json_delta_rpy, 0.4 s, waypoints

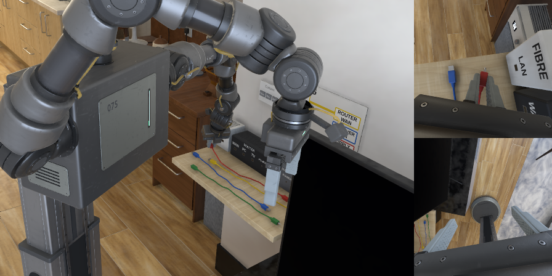R 521 -76 1331, 0 0 -100, 0 -100 0, 110. L -28 812 851, -33 37 -87, 74 67 0, 14. Base. Camera 700 -788 1781, -38 81 -46, 89 45 6

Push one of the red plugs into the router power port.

{"right": {"position": {"x": 0.0, "y": -0.1, "z": 0.3}, "rotation": {"roll": 0.0, "pitch": -0.1, "yaw": 0.0}}, "left": {"position": {"x": 14.8, "y": -21.1, "z": 11.1}, "rotation": {"roll": 0.0, "pitch": 0.1, "yaw": -14.8}, "grip": 0.00}}
